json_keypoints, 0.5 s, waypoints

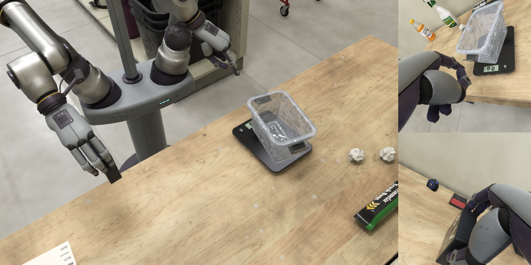R 595 -212 233, 22 22 -95, 96 13 25, 65, tips 17 8 137, 26 90 138, 5 90 138, -15 85 134. L 368 208 192, -9 6 -99, -69 -72 2, 0, tips 36 -86 104, 29 -124 133, 5 -28 83, -11 -25 77. Camera 1146 -176 870, -61 24 -75, 42 91 -5
{"right": {"points": [568.0, -238.2, 346.9, 553.7, -217.4, 222.1, 635.5, -206.2, 243.8], "thumb": [16.6, 8.2, 136.9], "index": [26.0, 89.8, 137.7], "middle": [5.5, 90.3, 138.0], "ring": [-14.8, 84.7, 133.9]}, "left": {"points": [378.5, 201.4, 311.7, 361.2, 201.2, 192.6, 375.0, 215.6, 192.2], "thumb": [35.6, -86.0, 104.2], "index": [29.4, -124.1, 133.0], "middle": [5.5, -28.0, 83.3], "ring": [-10.6, -24.8, 77.0]}}

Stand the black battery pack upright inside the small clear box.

{"right": {"points": [555.1, -46.3, 362.6, 556.6, -15.3, 241.5, 623.6, -12.8, 263.4], "thumb": [19.4, 48.9, 128.8], "index": [25.0, 67.8, 134.7], "middle": [4.5, 76.5, 135.6], "ring": [-15.0, 84.2, 133.9]}, "left": {"points": [371.9, 397.0, 321.7, 361.9, 392.2, 201.8, 377.7, 404.6, 201.7], "thumb": [35.5, -86.0, 104.2], "index": [29.3, -124.0, 133.0], "middle": [5.5, -27.6, 83.5], "ring": [-10.5, -24.8, 76.8]}}
